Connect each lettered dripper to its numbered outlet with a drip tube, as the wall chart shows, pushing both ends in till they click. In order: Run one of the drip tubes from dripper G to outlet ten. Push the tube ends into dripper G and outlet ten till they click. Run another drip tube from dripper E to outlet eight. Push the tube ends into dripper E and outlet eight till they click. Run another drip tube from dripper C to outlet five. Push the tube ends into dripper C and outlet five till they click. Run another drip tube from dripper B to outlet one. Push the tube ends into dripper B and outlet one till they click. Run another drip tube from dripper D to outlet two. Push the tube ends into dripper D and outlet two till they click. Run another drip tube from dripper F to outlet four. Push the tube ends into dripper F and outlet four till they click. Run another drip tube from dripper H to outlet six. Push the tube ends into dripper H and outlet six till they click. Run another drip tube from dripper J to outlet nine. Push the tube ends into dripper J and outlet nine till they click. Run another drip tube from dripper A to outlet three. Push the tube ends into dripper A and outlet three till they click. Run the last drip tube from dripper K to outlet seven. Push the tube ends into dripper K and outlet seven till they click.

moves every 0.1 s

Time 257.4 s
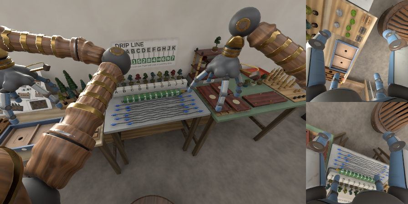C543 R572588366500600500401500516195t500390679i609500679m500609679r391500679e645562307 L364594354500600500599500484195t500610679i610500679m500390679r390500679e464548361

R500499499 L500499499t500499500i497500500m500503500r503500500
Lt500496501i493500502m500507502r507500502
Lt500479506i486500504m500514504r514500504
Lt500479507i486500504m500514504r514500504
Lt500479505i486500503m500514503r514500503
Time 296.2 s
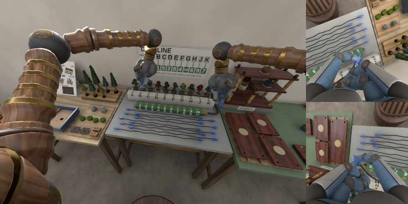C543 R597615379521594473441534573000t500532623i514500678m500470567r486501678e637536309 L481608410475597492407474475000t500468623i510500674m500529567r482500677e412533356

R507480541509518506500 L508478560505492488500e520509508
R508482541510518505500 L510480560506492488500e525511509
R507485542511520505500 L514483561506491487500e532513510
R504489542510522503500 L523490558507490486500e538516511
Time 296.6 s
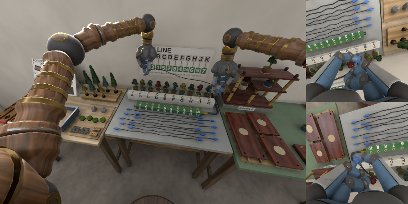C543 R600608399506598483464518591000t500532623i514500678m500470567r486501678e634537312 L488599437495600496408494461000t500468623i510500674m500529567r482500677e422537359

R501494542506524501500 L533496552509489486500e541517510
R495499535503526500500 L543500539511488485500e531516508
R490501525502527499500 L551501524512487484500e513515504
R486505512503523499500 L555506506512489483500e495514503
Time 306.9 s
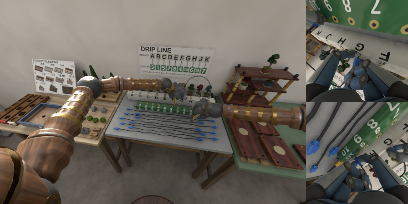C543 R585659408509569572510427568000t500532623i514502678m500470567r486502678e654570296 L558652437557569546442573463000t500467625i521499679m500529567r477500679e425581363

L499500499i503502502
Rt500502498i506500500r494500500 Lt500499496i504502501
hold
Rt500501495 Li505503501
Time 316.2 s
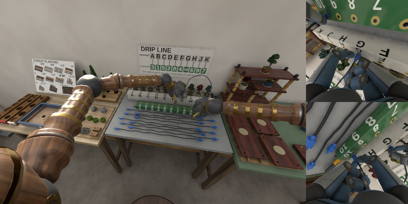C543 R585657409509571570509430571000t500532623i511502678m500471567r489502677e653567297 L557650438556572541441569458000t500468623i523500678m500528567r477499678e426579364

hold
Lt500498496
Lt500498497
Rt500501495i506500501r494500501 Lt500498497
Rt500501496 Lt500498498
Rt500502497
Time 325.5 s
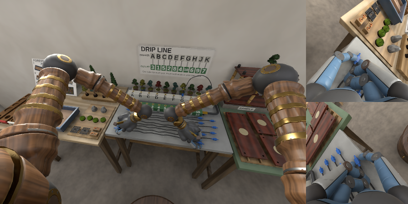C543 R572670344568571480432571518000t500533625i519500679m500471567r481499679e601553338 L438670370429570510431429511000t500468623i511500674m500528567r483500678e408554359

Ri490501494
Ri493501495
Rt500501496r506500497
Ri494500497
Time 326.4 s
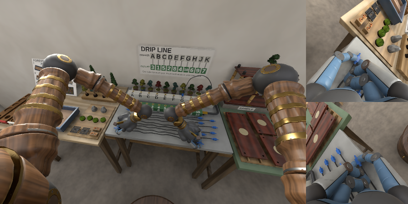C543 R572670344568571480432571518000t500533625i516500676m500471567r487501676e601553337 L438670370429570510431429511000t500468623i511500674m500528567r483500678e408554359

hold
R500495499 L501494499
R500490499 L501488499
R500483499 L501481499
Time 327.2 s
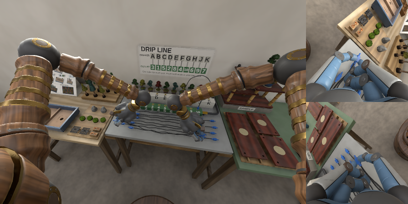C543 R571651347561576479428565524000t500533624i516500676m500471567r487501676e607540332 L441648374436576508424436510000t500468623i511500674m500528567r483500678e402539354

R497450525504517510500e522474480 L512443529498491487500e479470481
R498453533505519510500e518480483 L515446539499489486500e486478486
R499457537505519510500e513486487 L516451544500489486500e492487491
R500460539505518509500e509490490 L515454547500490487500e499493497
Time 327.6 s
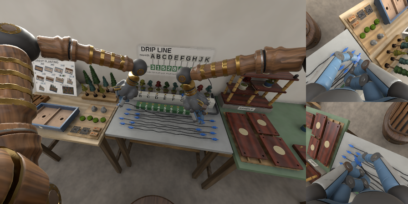C543 R569631361542586471429551549000t500533625i516500676m500471567r487501676e615529324 L448626391453588498412453498000t500468623i511500674m500528567r483500678e395528347

R501463540506518509500e506494493 L514458549501490488500e504499502
R503466542507518508500e504496496 L513461553502490488500e509503506
R506470544508518507500e502499499 L512465556502491487500e513507509
R508474545509518507500e500502501 L510468558503491487500e517510512
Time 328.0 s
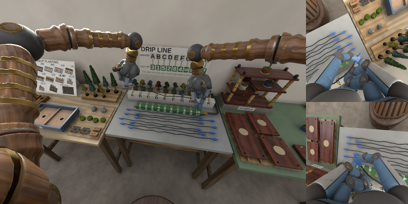C543 R569617381523593471440537571000t500533624i516500676m500471567r487501676e617526322 L454610414471595493406470484000t500468624i511500674m500528567r483500678e397528348

R509476544509518507500e499503502 L509472559504490487500e521513514
R509479544510518506500e498504503 L510476559505489487500e526516516
R508482545511519505500e496506506 L511481559505489487500e532518517
R506487545510522504500e490509511 L518486558507488486500e536522518
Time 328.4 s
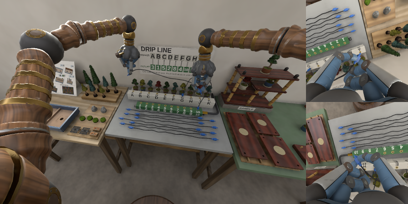C543 R572609401507598480462521590000t500533624i516500676m500471567r487501676e617527322 L459600440491600495406490467000t500468623i511500674m500528567r483500678e408533354

R504491545508524502500e483512515 L528491555509487484500e539522517
R499495538506527501500e478513518 L540497542510486483500e528518512
R493499528503528500500e477513518 L549500527511485482500e510514506
R489505515503523499500e484511513 L552505508513487482500e486511501
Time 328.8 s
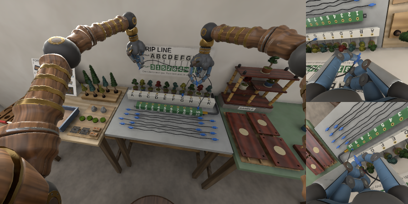C543 R571608416499599485500515599000t500533624i516500676m500471567r487501676e609530327 L478599457517598509416519449000t500468624i511500674m500528567r483500678e418539358

R486511504504517499500e494507505 L552511493513490483500e471513496
R488517495510510499500 L545517484511494485500e470517495
R490521490516504498500e528499484 L535521481509498488500e474519496
R492523488519500498500e536507482 L529523481508500489500e477520497
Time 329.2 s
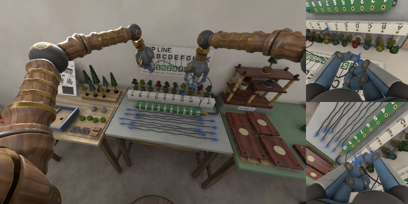C543 R566615415501600501513499599000t500533624i516500676m500471567r487501676e614529325 L497606452533591525426541447000t500468623i511500674m500528567r483500678e406543356

R491527486521499498500e537512481 L528528478507500489500e477523496
R490531484522500498500e532507481 L526534475507500489500e478527494
R490532482523500498500 L524537473507500488500e478528495
R491530483521499498500 L518534475507501489500
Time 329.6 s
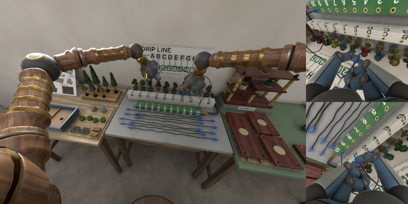C543 R562629411505594533512467594000t500533625i516500676m500471567r487500676e627530316 L508620443547582534434558452000t500468623i511500674m500528567r483500678e395551353

R492529484520499498500 L513531478507501490500
R494529485519499498500 L511529481506500490500
R496528488519499498500 L508528485505500492500e487526495
R498526491519500498500 L504525489504500494500e492523497
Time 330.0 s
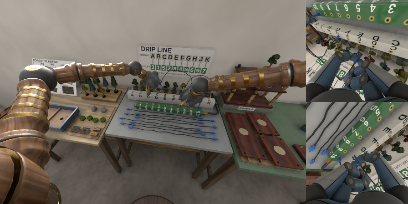C543 R560641407508581558510442581000t500533624i516500676m500471567r487500676e632534314 L512632437556572541441569458000t500468623i511500674m500528567r483500678e388562351

R498525493519500498500e510538505 L502523492503500495500e494523497
R499524499515499499500e506538506 L508524499502501497500e504523503
R500525505509500499500e501535508 L514524508e518522508
R501520509e498526508 L519518512e524516512
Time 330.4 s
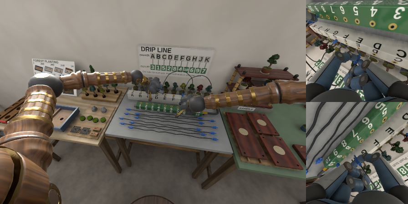C543 R560651408509570571509428569000t500533625i516500676m500471567r487500676e635548316 L516643438559569541443572460000t500468623i511500674m500528567r483500678e389570352

R501513510e497516506 L519512512e524512511
R502507508e497509504 L517506510e522509509
R501504505e498506503 L514504507e518507507
R500502502e498505502 L508502504e513505504
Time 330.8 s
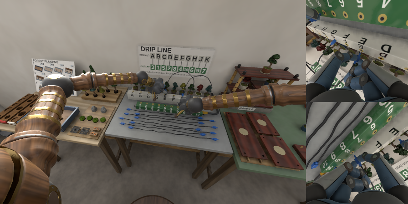C543 R560654411509569571509428569000t500533624i516500676m500471567r487500676e633553318 L523646443559570541443572460000t500468624i511500674m500528567r483500678e397574355

R500500501e499503502 L503500501e506503503
Re498502502
hold
hold
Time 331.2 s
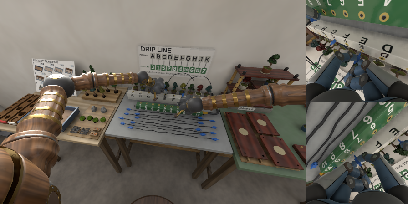C543 R560655412509569572509428569000t500533624i516500676m500471567r487500676e633553318 L524646443559569542443572460000t500468623i511500674m500528567r483500678e398574356

hold
hold
hold
hold
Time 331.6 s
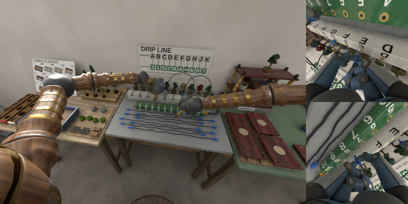C543 R560655412509569571509428569000t500533624i516500676m500471567r487500676e633553318 L523646443559569542443572460000t500468624i511500674m500528567r483500678e398574356

hold
hold
hold
hold
hold
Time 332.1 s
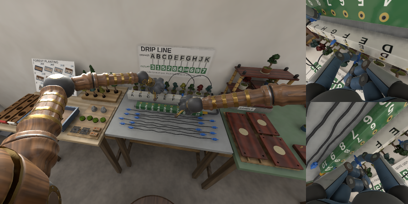C543 R560655412509569571509428569000t500533624i516500676m500471567r487500676e633553318 L523646443559569542443572460000t500468624i511500674m500528567r483500678e398574356

hold
hold
hold
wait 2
R500500499 L500500499
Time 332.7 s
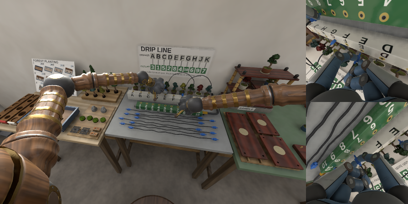C543 R560655412509569571509428569000t500533624i516500676m500471567r487500676e633553318 L523646443559569542443572460000t500468623i511500674m500528567r483500678e398574356

R501505499501500499500 L501504498503499501500
R501509499501500498500 L503507498506499502500
R500508499 L503506498504500502500
R500505499 L501504498
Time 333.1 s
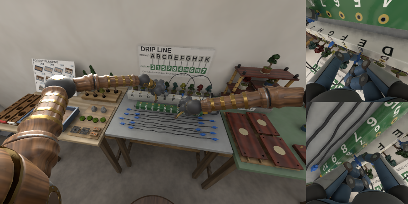C543 R561658412510569572507427568000t500533625i516500676m500471567r487500676e633556319 L524649443557569546442573463000t500468624i511500674m500528567r483500678e398575356

R500504499e497503503 L499504499
R500504499 L500504499
L500503499
hold
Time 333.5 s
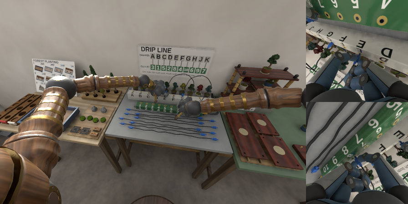C543 R561659412510569572507427568000t500533624i515501676m500471567r487501676e633557319 L524650443557568546442573463000t500468623i511498674m500528567r483499678e399576356

hold
R501501499 L500501498
R501501498500500501500 L499502498
R500502498 L500503499
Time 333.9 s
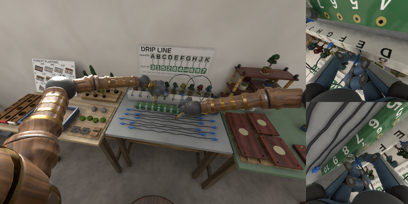C543 R561660412510569572508427568000t500533625i515501676m500471567r487502676e633557319 L524650443557568546442573463000t500468623i511498674m500528567r483499678e398576356

R500503499 L500504499
R500504500 L500504499
R500504500 L500505499
R500501500 L501503499
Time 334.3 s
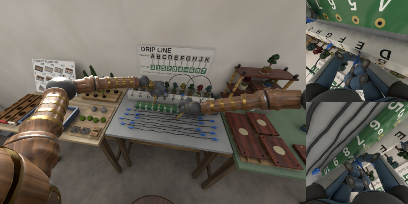C543 R561661412510569572508427568000t500533624i515501676m500471567r487502675e633558319 L524652443557569546442573463000t500468624i511498674m500528567r483499678e399577356

R500499500 L501499499
hold
R500499499
hold
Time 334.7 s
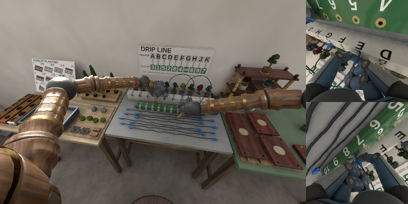C543 R561661412510569572508427568000t500533624i515501676m500471567r487501676e633558319 L524652443557569546442573463000t500468623i511500674m500528567r484500677e399577356

hold
hold
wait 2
L499498498
hold
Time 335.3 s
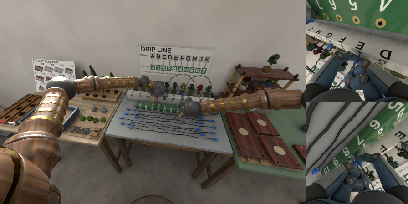C543 R561661412510569572508427568000t500533625i515501676m500471567r487501676e633558319 L524651443557569546442573463000t500468623i511500674m500528567r484500678e398577356

hold
hold
hold
hold
hold
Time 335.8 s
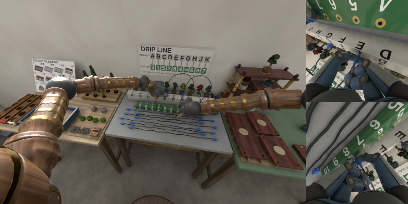C543 R561661411510569572508427568000t500533625i515501676m500471567r487501676e633558319 L524651443557569546442573463000t500468624i511500675m500528567r484500678e398577356

hold
Lt500498497i506500500r494500500
Lt500499495
Li506500500r494500500
Li506500500r496500501
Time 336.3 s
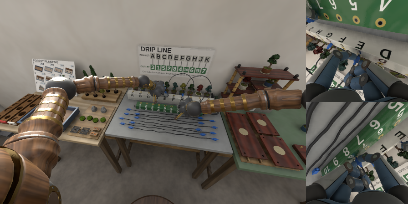C543 R561661412510569572508427568000t500533624i515501676m500471567r487501676e633558319 L524651443557569546442573463000t500468623i517500674m500528567r478500677e398577356

Lt500498497i507500503r499500501
Li504500503
Lt500498498i500500502
Li500500502
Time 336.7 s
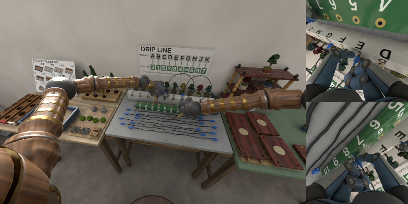C543 R561661412510569572508427568000t500533625i515501676m500471567r487501676e633558319 L524651443557569546442573463000t500468625i522500677m500528567r477500678e398577356

Lt500498497
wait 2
Rt500501495i506500500r494500500 Lt500499496
Rt500501496 Lt500499495
Rt500501497 Lt500499496
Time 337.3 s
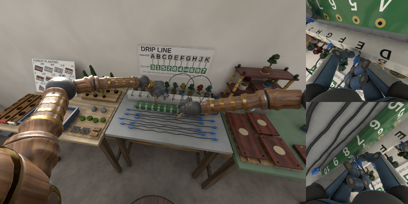C543 R561661412510569572508427568000t500533624i519501676m500471567r483501675e633558319 L524651443557569546442573463000t500468624i522500678m500528567r477500678e398577356

Rt500502498i506500500r494500500
Ri504500502r494499502 Lt500498497
Rt500501495i501499502r496499503 Lt500498498
Rt500501496i498499501r500499502 Lt500498497
